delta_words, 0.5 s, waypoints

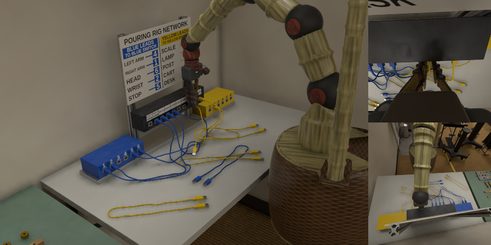R 4 711 1634, 0 100 0, 65 0 76, 14. Base. Camera 864, -2 44 90, 100 6 0

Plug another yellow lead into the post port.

R right 2 up 1 tipaway 0 close 6 B500500500
